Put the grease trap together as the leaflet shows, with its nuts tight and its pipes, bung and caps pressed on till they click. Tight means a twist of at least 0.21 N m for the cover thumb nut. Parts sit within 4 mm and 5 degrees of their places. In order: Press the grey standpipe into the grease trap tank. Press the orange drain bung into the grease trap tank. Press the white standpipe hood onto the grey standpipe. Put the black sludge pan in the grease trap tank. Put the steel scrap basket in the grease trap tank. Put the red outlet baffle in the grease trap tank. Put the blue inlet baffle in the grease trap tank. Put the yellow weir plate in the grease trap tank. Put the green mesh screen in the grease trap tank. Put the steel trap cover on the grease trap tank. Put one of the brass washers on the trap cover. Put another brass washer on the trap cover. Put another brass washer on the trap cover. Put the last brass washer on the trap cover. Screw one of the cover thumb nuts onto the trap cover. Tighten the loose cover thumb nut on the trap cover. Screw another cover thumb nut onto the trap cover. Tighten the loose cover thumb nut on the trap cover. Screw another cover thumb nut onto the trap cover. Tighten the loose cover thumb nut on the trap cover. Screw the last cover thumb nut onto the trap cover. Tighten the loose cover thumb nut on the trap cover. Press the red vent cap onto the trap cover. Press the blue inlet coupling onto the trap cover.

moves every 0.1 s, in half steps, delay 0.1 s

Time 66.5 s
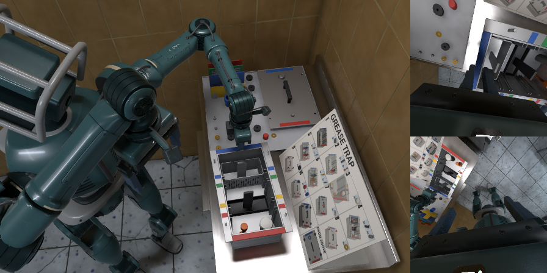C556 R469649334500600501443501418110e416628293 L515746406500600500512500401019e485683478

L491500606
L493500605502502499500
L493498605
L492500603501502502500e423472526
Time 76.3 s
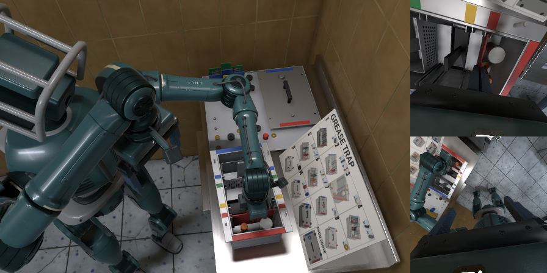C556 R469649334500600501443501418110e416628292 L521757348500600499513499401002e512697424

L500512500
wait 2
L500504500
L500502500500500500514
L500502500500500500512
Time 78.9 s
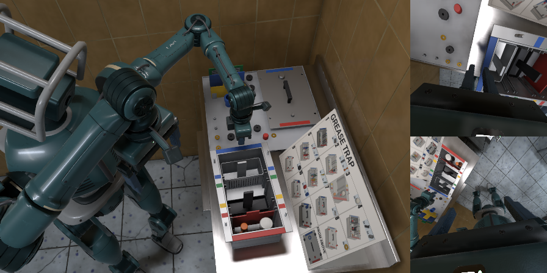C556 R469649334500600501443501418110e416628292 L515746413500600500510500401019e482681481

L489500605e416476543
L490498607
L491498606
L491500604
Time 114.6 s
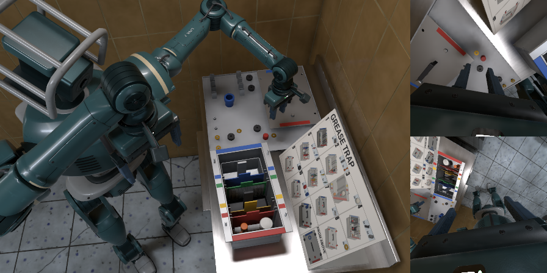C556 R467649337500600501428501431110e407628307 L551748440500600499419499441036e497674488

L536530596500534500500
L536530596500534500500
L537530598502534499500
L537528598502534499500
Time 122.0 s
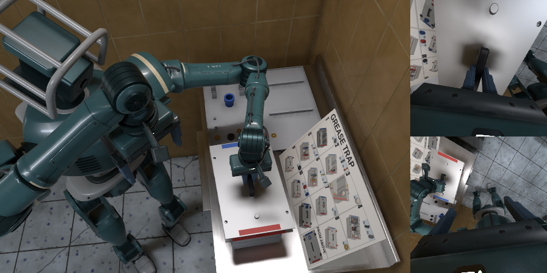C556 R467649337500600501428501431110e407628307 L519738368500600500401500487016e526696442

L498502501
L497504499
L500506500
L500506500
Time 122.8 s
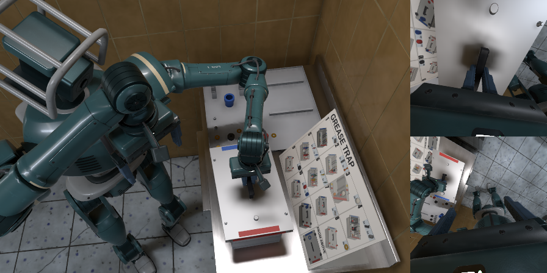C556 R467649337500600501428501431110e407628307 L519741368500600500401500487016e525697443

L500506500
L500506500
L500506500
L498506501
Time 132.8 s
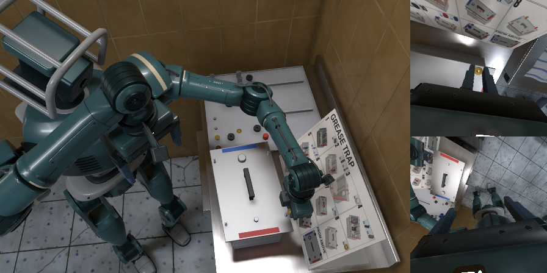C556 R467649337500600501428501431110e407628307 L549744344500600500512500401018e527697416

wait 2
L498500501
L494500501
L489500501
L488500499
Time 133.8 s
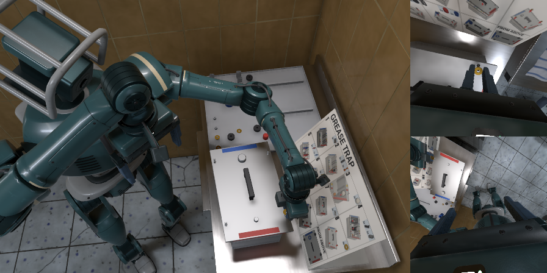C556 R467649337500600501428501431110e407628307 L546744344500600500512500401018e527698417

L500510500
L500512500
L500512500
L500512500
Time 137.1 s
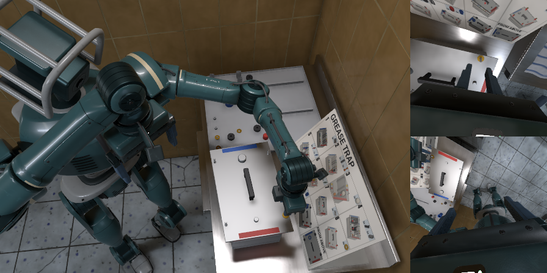C556 R463649338500600501428500431110e404628307 L541737345500600500513500401031e524695417

B460473500
B464476500
B474483500
B488492500
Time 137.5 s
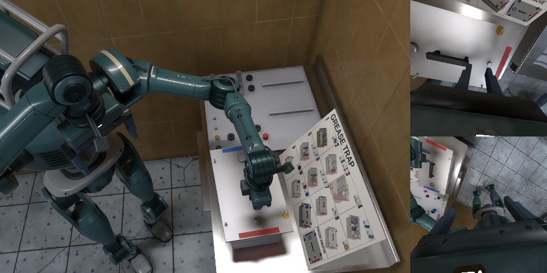C556 R444649342500600501428501431110e384628312 L522735349500600500512500401031e504695421

hold
hold
hold
hold
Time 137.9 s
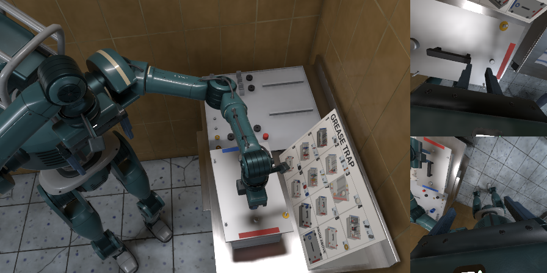C556 R441649343500600501428501431110e381628313 L520736350500600500513500401031e501695422

hold
hold
L502502499
hold
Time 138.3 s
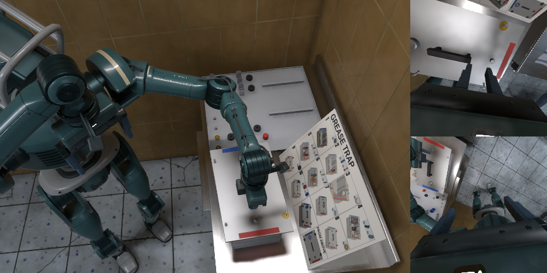C556 R441649343500600501428501431110e381628313 L519736350500600500513500401031e501695422

hold
L501500515
L501500533
L501500563
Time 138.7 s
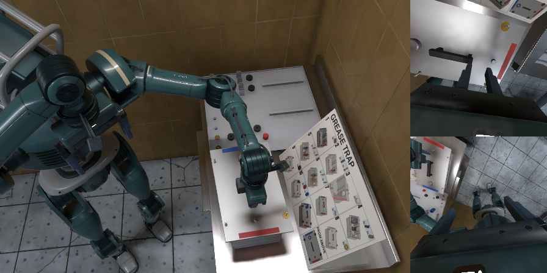C556 R441649343500600501428501431110e381628313 L519736352500600500512500401031e501695423

L502500587
L504500604
L502500609
L501502607
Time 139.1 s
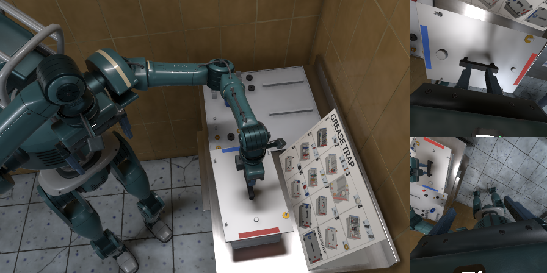C556 R441649343500600501428501431110e381628313 L520736372500600500513500401031e501695441

L503504606
L503510606
L503516606
L504522604
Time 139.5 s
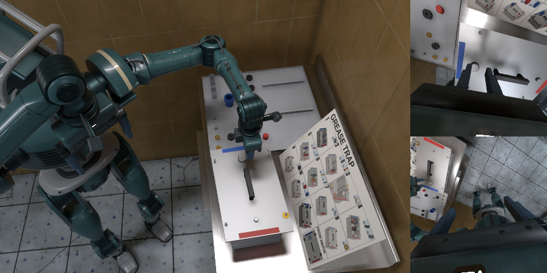C556 R441649343500600501428501431110e381628313 L521738395500600500512500401031e495691464

L504528604
L502532605
L503534602
L502534600
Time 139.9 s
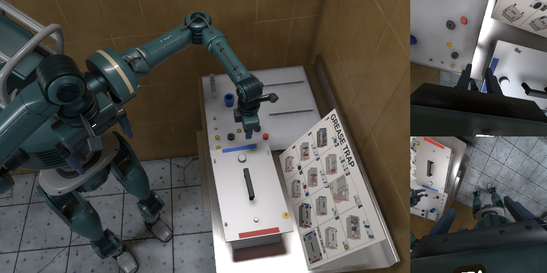C556 R441649343500600501428501431110e381628313 L522744418500600500512500401031e485682482

L503534602
L503538602e454464537
L504544595
L504566568
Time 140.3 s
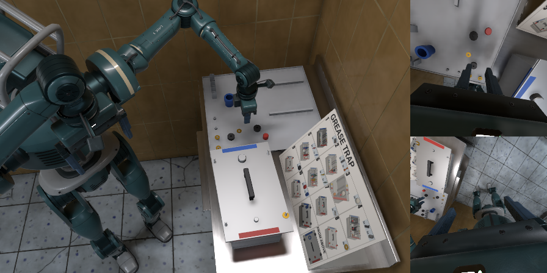C556 R441649343500600501428501431110e381628313 L522753441500600500512500401031e474672491

L503586537
L503586514
L500576504
L500552500501502497500
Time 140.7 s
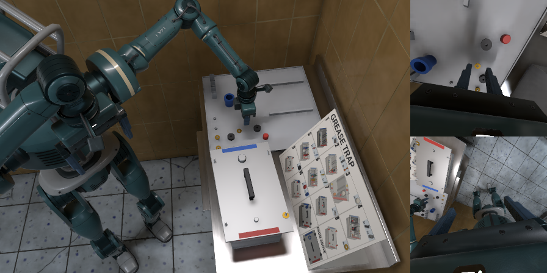C556 R441649343500600501428501431110e381628313 L523770448499600500512500401031e475673491

L500532500
L500516500
L500508500
hold
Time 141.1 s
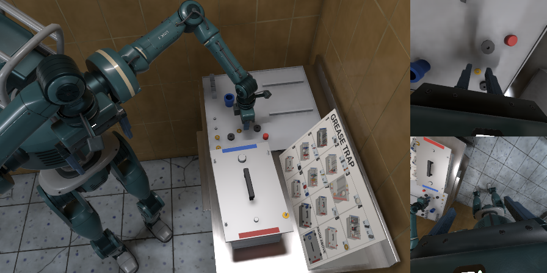C556 R441649343500600501428501431110e381628313 L523777448500600500511500401031e478676489

hold
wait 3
L494508496
L485518497498500501500
L479526495
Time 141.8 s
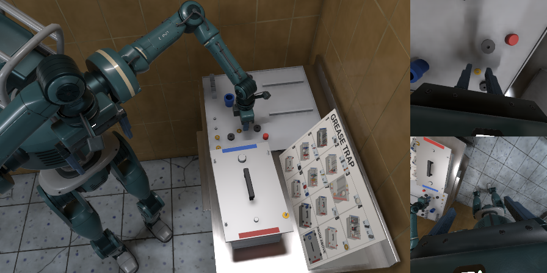C556 R441649343500600501428501431110e381628313 L522778448500600500511500401031e478676489

L477528494
L482524496
L492518497
L497510499
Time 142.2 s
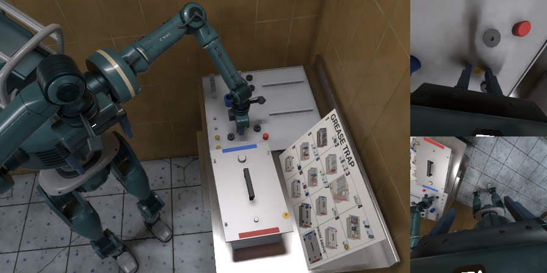C556 R441649343500600501428501431110e381628313 L517783447500600499511499401031e479677488

L500506500501500502500
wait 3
L500502500
L500504500
hold
hold
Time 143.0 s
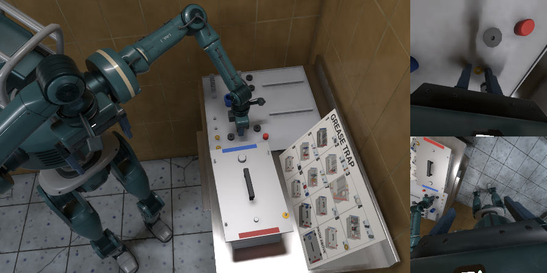C556 R441649343500600501428501431110e381628313 L517785447499600500511500401031e479678487

hold
L500502500500500500469
hold
hold
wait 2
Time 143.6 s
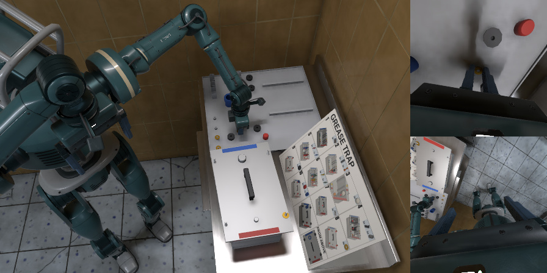C556 R441649343500600501428501431110e381628313 L517785447499600500511500401018e479678487

hold
L500500500
L500490500
L500472500
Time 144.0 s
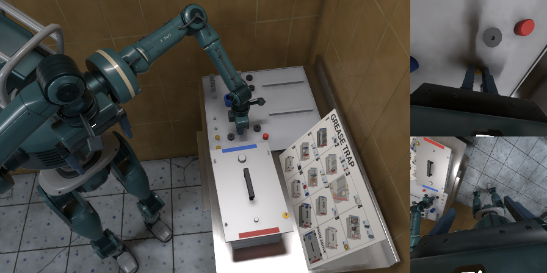C556 R441649343500600501428501431110e381628313 L517784447499600500511500401018e479678487

L500444500
L499420498498500501500
L501406497
L503404492500502500500
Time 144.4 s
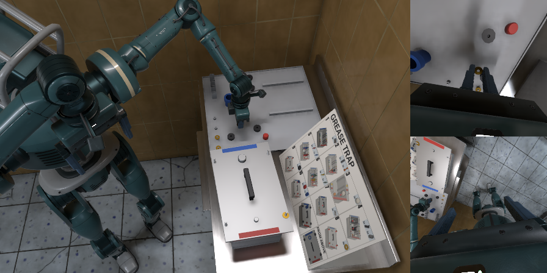C556 R441649343500600501428501431110e381628313 L517771447499600499512499401018e475673490

L514418470500508500500
L526436446501516502500
L536452425501522502500
L541462418500524500500
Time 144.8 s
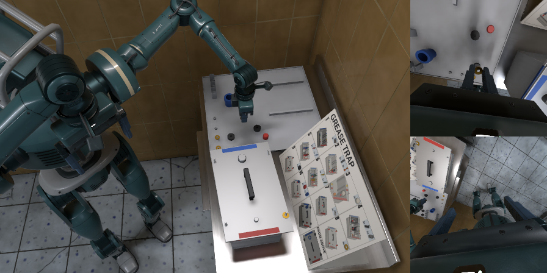C556 R441649343500600501428501431110e381628313 L521754438499600500503500400018e473670492

L541466414500526500500
L541466414500524500500
L543466413499524498500
L544468414499526498500
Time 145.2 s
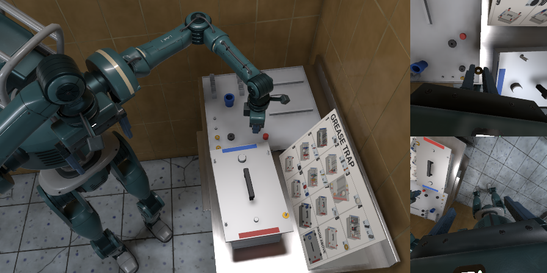C556 R441649343500600501428501431110e381628313 L531746419499600500484499401018e485682482

L541474414500526500500e548534419
L540482416502524499500e542524415
L534490431501520497500
L523504452499514498500
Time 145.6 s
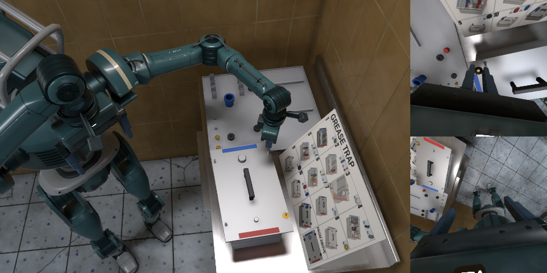C556 R441649343500600501428501431110e381628313 L540740401499600500466500406018e495690464

L512512476
L505516493500502500500
L502514499
L500510500
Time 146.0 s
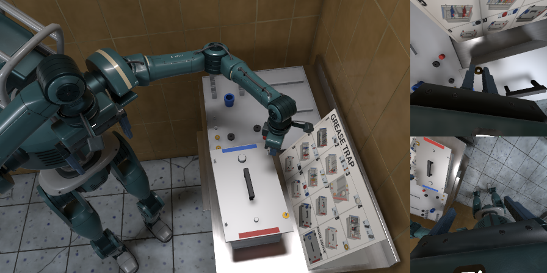C556 R441649343500600501428501431110e381628313 L542743396499600500461500408018e498693457

hold
hold
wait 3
L498500501
L493500504
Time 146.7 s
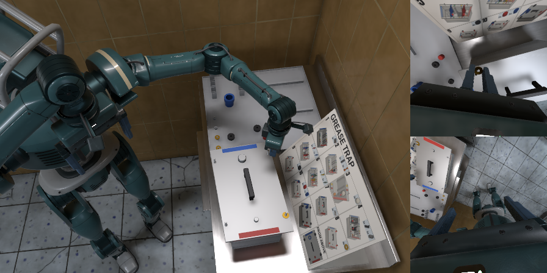C556 R441649343500600501428501431110e381628313 L542744396499600500461500408018e498693457

L492500506
L492500506499500498500
L489502505
L489502505
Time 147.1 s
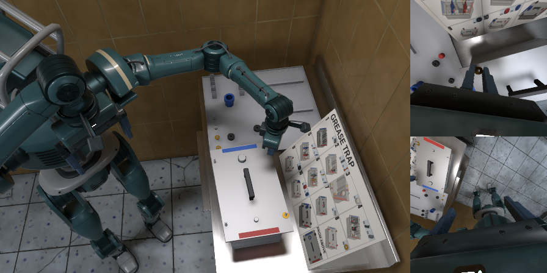C556 R441649343500600501428501431110e381628313 L540744397500600500461500408018e497693459

L491500505
L495502503
L498504501
L500508500
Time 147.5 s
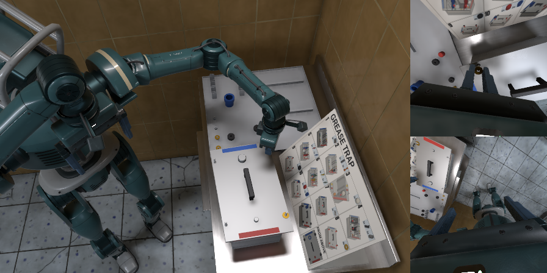C556 R441649343500600501428501431110e381628313 L538744398500600500461500408018e496692461

L500510500
L500512500
L500512500
L500512500
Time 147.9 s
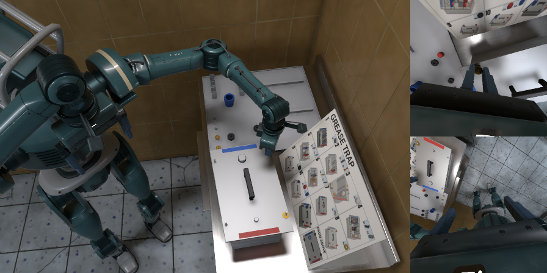C556 R441649343500600501428501431110e381628313 L538747398500600500461500408018e496693461

L500510500
L500510500
L500512500
L500512500
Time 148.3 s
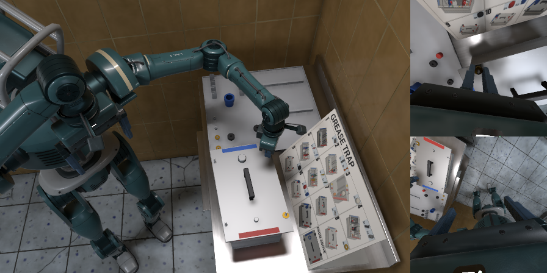C556 R441649343500600501428501431110e381628313 L538749398500600500461500408018e496694461

L500510500
hold
hold
L500502500500500500514
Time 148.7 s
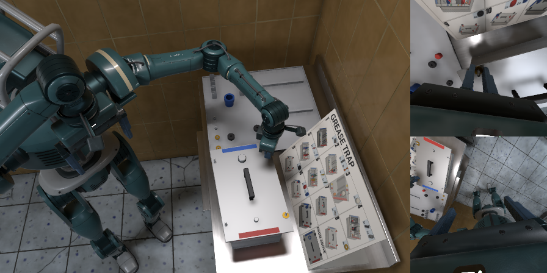C556 R441649343500600501428501431110e381628313 L538750398500600500461500408018e496694461

L500502500500500500513
hold
hold
L501498502
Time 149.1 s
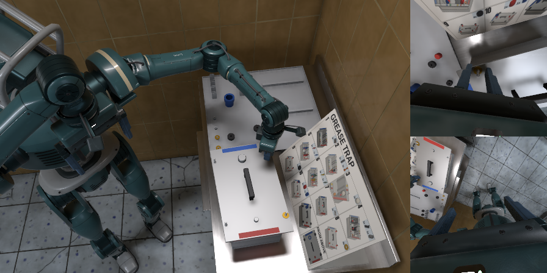C556 R441649343500600501428501431110e381628313 L538750398500600500461500408031e496694461

L501484502
L500466504
L497450513
L495450530
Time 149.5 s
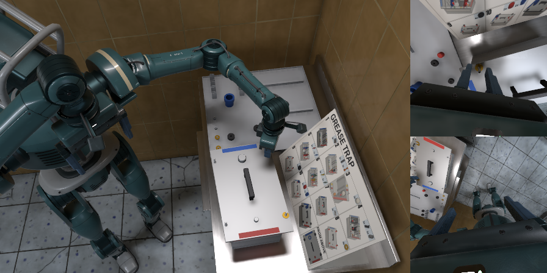C556 R441649343500600501428501431110e381628313 L538746399500600500461500408031e496693461

L490478564
L481508589
L470530594
L457542587
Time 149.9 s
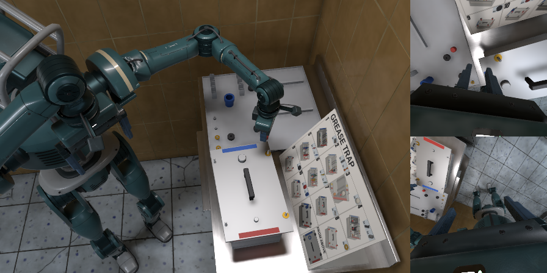C556 R441649343500600501428501431110e381628313 L535743414500600500461500408031e491688472

L445548576
L434550568
L421550556
L414548542500502500500e458460533
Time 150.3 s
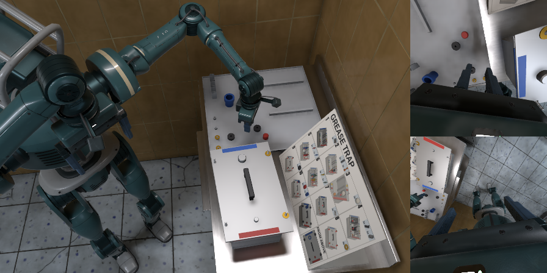C556 R441649343500600501428501431110e381628313 L522754430500600500461500408031e480677487

L409548529e465470525
L415552519500500500500e478480514
L436560511
L464560505
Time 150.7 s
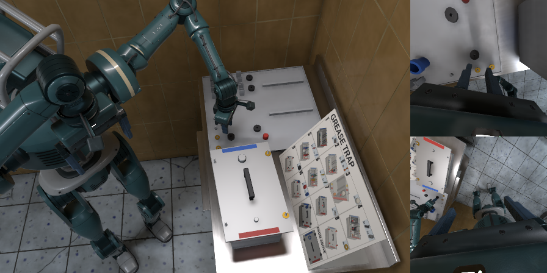C556 R441649343500600501428501431110e381628313 L503765436501600500460500408031e472669492

L485546501
L496528500
L500516500
hold
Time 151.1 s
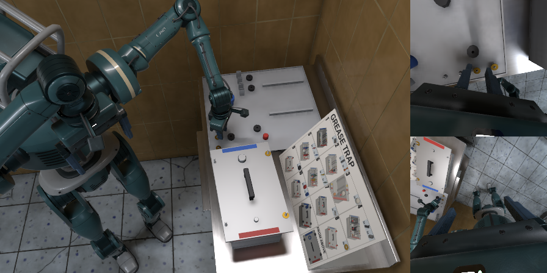C556 R441649343500600501428501431110e381628313 L500774436500600500460500408031e475671491

L500502500
hold
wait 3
L495508503
L485516506
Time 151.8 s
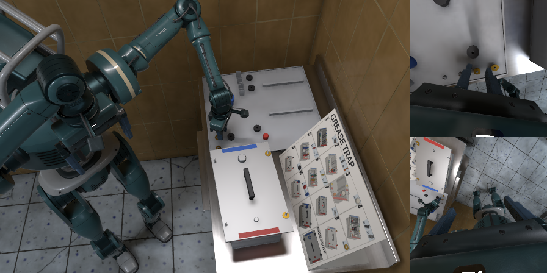C556 R441649343500600501428501431110e381628313 L500774436500600499460500408031e475672491

L479526507
L480530508501500502500
L485526506
L493518504
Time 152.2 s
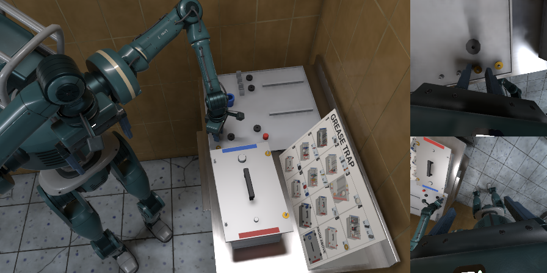C556 R441649343500600501428501431110e381628313 L496780438500600500460500408031e476673490

L498512501
L500506500
hold
hold
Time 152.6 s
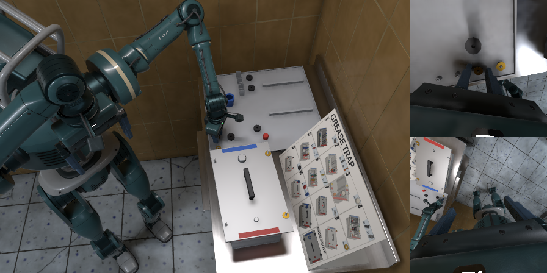C556 R441649343500600501428501431110e381628313 L495782438499600500460500408031e477674489

L500500500502500499469
hold
L502500499500500500500
hold
L500500500
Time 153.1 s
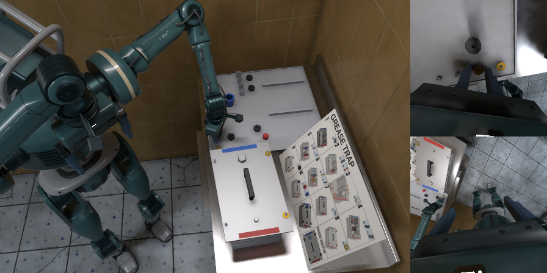C556 R441649343500600501428501431110e381628313 L495782438500600501460500408031e477674489

hold
hold
hold
L500498500
L500486500
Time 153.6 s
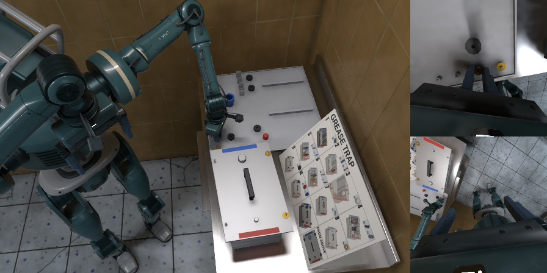C556 R441649343500600501428501431110e381628313 L495782438500600500460500408019e477674489

L498470496
L490450485
L479438468
L466444443
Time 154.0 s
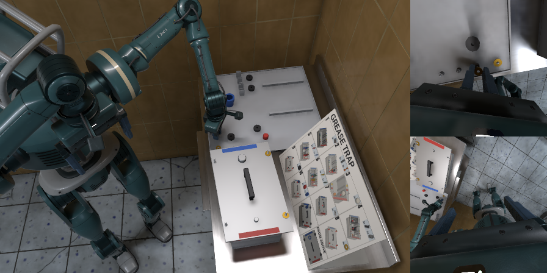C556 R441649343500600501428501431110e381628313 L494776437500600500460500408019e475671491

L458460423
L456470410
L461474407
L467472405
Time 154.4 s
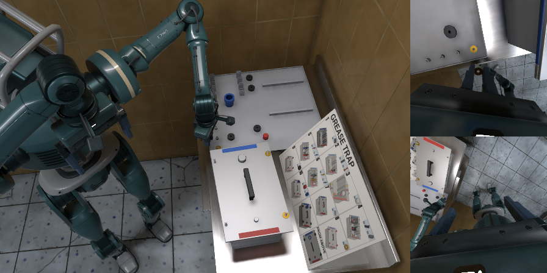C556 R441649343500600501428501431110e381628313 L486766421500600500460500408019e479676488

L472470402
L481470402e552564417
L489470400
L496468401
